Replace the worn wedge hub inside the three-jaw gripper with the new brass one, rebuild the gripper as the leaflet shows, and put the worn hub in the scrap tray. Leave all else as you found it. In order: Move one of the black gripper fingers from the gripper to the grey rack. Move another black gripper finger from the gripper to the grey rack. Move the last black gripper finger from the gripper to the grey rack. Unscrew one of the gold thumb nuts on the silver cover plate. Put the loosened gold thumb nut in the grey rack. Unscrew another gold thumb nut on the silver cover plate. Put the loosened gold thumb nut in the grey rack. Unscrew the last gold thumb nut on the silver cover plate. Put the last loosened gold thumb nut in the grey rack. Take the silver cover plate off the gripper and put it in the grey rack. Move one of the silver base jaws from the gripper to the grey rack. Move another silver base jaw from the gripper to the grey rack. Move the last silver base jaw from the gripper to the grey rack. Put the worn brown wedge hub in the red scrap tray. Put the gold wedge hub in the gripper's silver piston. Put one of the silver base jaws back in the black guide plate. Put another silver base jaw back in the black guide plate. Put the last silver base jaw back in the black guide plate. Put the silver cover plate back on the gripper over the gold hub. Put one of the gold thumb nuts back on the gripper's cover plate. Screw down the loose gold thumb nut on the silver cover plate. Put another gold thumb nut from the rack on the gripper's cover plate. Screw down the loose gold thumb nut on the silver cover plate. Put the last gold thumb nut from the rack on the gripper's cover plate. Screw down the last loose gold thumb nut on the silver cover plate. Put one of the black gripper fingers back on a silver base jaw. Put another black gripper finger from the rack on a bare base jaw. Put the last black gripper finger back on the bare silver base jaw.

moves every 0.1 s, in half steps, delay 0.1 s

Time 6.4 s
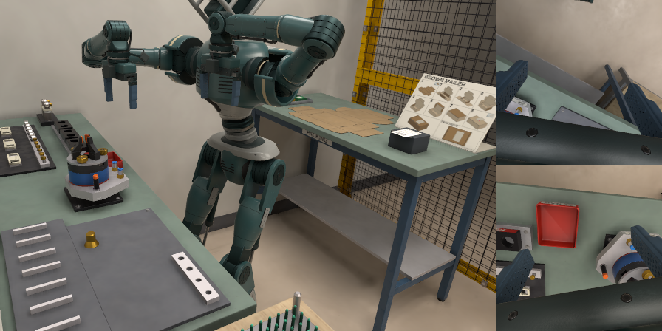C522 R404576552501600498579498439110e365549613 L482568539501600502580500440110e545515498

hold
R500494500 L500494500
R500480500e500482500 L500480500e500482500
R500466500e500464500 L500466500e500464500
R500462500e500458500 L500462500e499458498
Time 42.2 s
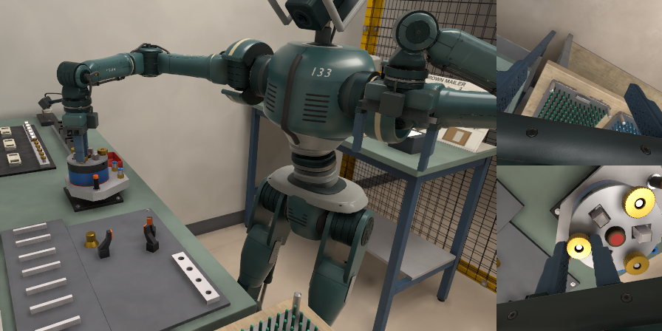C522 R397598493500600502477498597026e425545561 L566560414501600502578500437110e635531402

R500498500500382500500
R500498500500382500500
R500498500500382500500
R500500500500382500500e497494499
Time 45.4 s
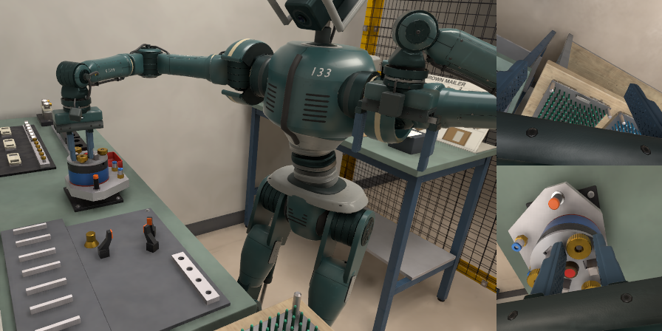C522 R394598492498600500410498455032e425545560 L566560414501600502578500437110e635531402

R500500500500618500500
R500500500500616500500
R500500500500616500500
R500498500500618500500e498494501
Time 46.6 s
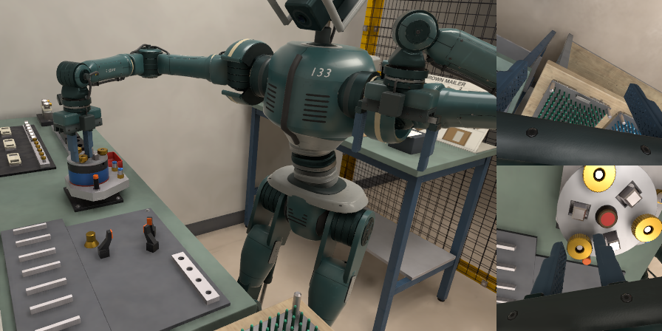C522 R398598492501600501560499580032e425545561 L566560414501600502578500437110e635531402

R500500500500610500500
R500500500500568500500
R500500500500524500500
hold
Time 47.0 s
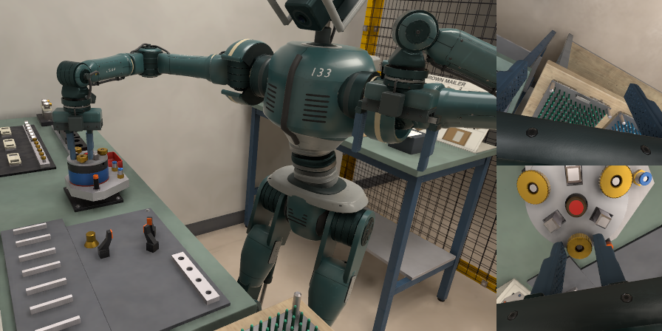C522 R397598490501600499598499519032e425545561 L566560414501600502578500437110e635531402

hold
R500500500500484500468
R500500500500462500500
R500500500500428500500
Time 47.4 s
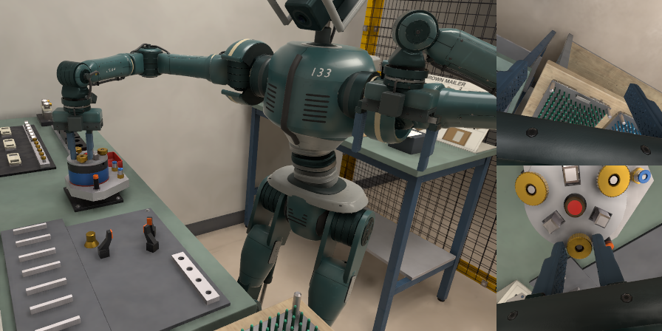C522 R397598490502600500598499521027e425545561 L566560414501600502578500437110e635531402

R498500501500398500500
R498500501500386500500
R498500501500384500500e498494501
R498500501500384500500
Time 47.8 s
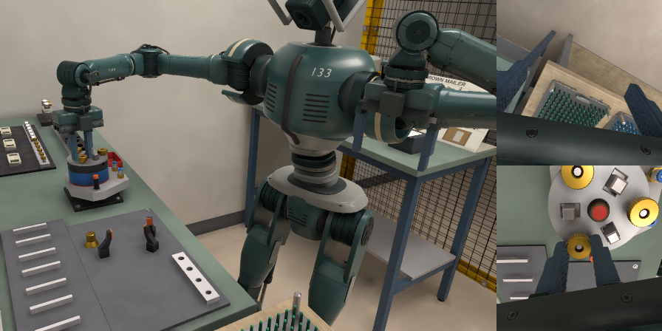C522 R398598492502600501562499579026e425545561 L566560414501600502578500437110e635531402

R498500501500382500500
R500500500500382500500
R500500500500382500500
R500500500500382500500
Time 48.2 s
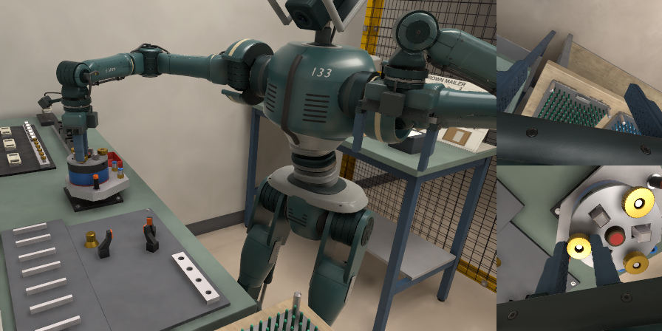C522 R397598493501600502489499599026e425545561 L566560414501600502578500437110e635531402

R500500500500384500500
R500500500500382500500e498494501
R500500500500382500500
R500500500500382500500
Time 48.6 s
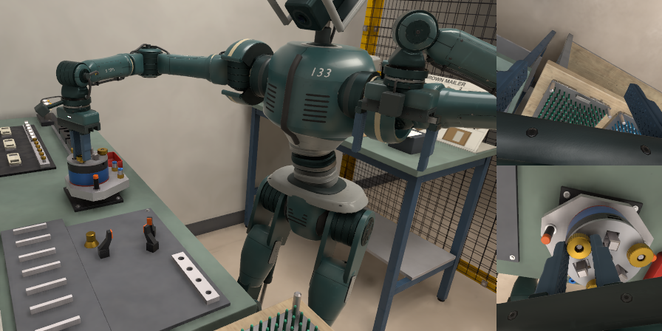C522 R395598493499600502410498544026e425545560 L566560414501600502578500437110e635531402

R500500500500382500500
R500500500500382500500
R499500498500384500500
R499500498500384500500
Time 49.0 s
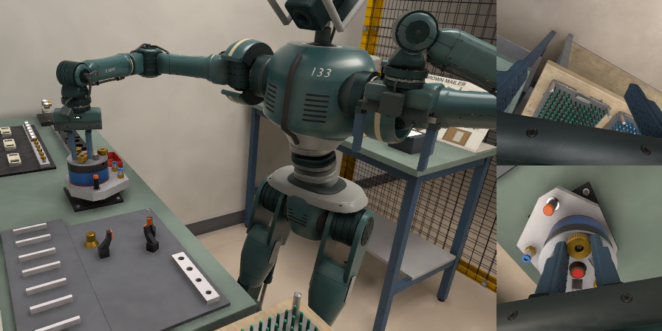C522 R394598492498600500410498457026e425545560 L566560414501600502578500437110e635531402

R499498498500382500500e498494501
R499498498500382500500
R502498499500382500500
R500498500500382500500
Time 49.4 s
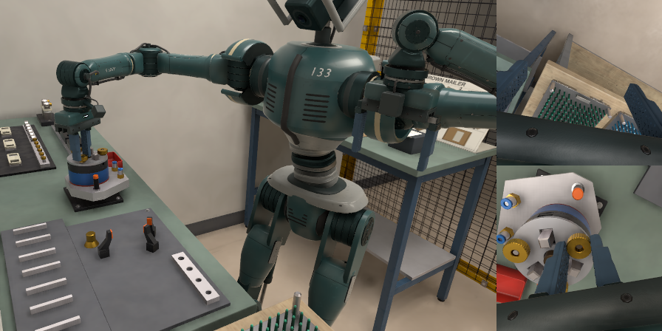C522 R394598491499600499466499406026e425545560 L566560414501600502578500437110e635531402

R500498500499382498500
R500498500500384500500
R500498500500392500500
R500498500500432500500
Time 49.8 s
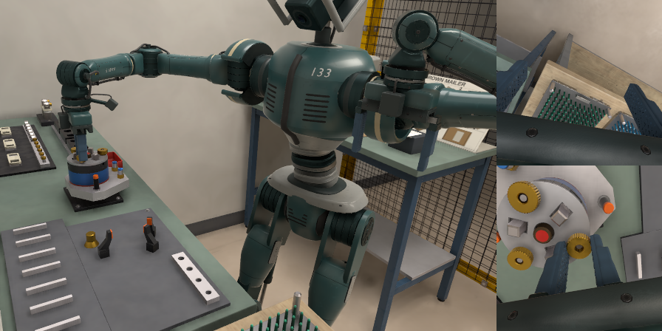C522 R395598489500600498552498415026e425545561 L566560414501600502578500437110e635531402

R500500500500476500500
hold
hold
R500500500500516500514
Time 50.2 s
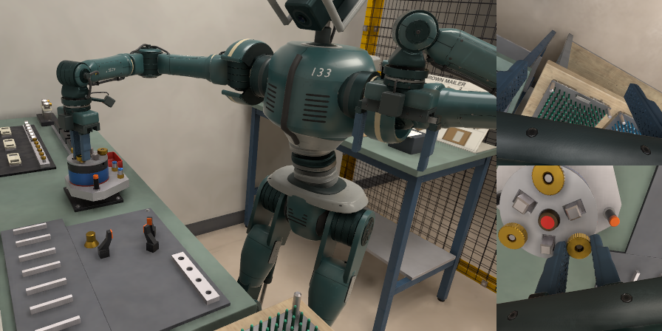C522 R396598489501600499582498443026e425545561 L566560414501600502578500437110e635531402

R500500500500536500506e497492499
R500500500500570500500
R500500500500602500500
R501500502500614500500
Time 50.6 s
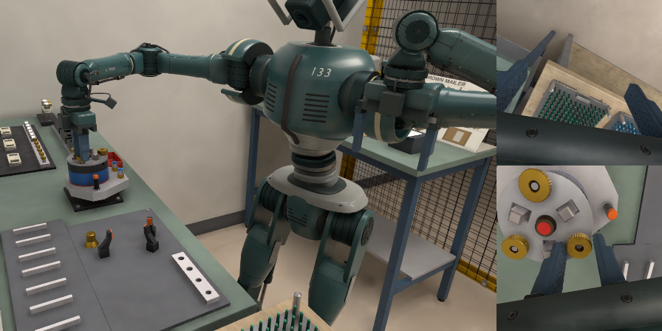C522 R395597489500600498562498422032e425544560 L566560414501600502578500437110e635531402

R500500500500618500500
R500500500500618500500
R500500500500616500500
R500500500500616500500e499494503
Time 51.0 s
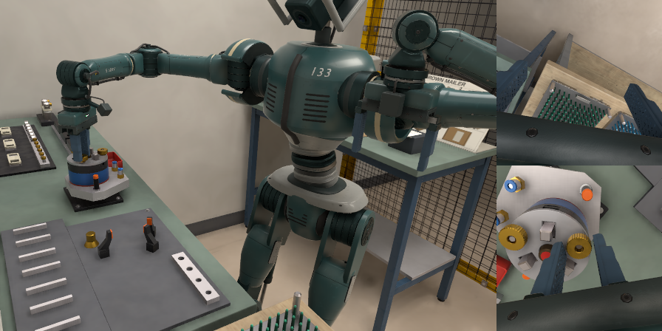C522 R394598490499600499478499402032e425545560 L566560414501600502578500437110e635531402

R500500500500618500500
R500500500500618500500
R500500500500618500500
R500500500498616501500
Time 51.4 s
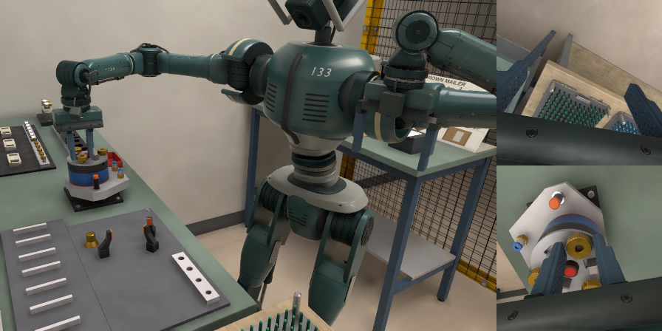C522 R394598492499600500410499455032e425545560 L566560414501600502578500437110e635531402

R500500500500616500500
R500500500500618500500
R500500500500618500500e499496503
R500500500500618500500
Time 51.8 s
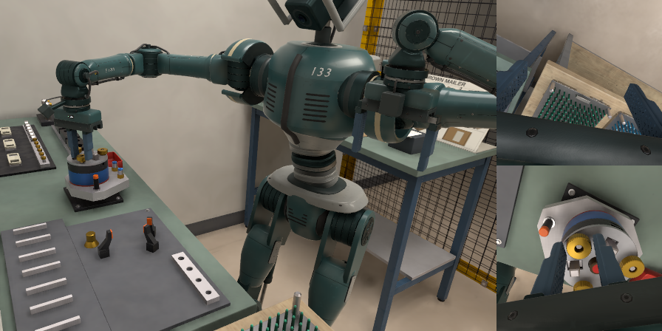C522 R395598493499600501409499542032e425545560 L566560414501600502578500437110e635531402

R500498500500616500500
R500500500500616500500
R500502500500618500500
R500500500500618500500
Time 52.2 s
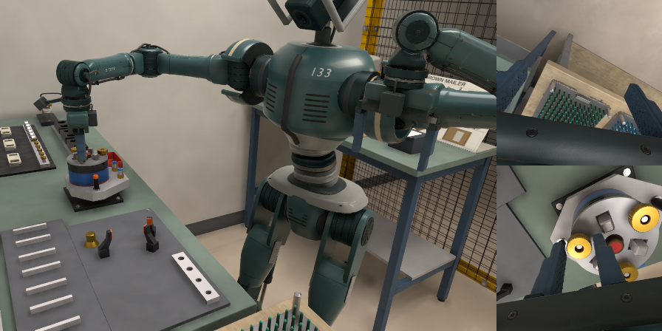C522 R397597493500600501475499597032e425545561 L566560414501600502578500437110e635531402

R500500500500618500500e498494501
R500500500500618500500
R500498500500618500500
R500500500500618500500
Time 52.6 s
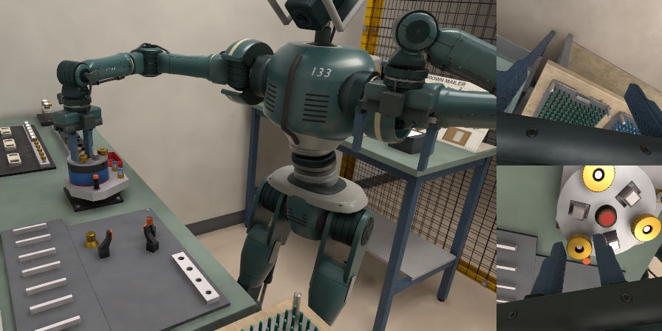C522 R398598492501600500560499580032e425545561 L566560414501600502578500437110e635531402

R500500500500608500500
R500500500502566499500
R500500500500524500500
hold
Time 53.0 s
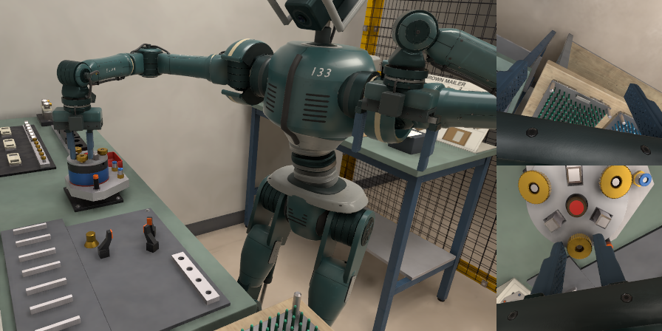C522 R397597490501600500598499519032e425545560 L566560414501600502578500437110e635531402

hold
R500500500499484498468
R500500500499462498500
R500500500500428500500
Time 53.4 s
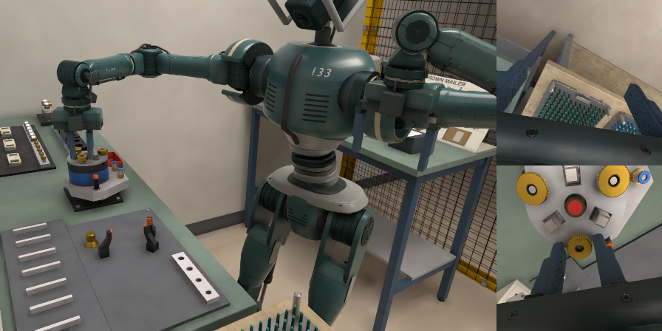C522 R397598490502600499598499522032e425545561 L566560414501600502578500437110e635531402

R499500498501398502500
R499500498501386502500e499494498
R499500498500384500500
R500500500500382500500
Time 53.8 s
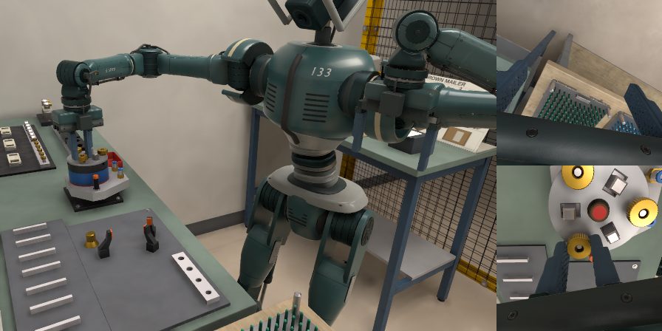C522 R398597492502600501562498579026e425545561 L566559414501600502578500437110e635531402

R500500500500382500500
R500500500500382500500
R500500500500384500500
R500500500500384500500
